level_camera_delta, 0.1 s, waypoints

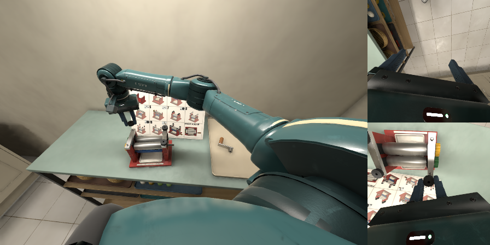R -235 370 396, 1 100 0, -95 0 -30, 26. L -486 308 -89, 0 100 0, -48 0 -88, 110. Base. Head -31 43. Camera 561, 0 69 73, 100 0 0

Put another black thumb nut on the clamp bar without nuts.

R496514499501500501474 L501500500499501500500 B500500500 E504500
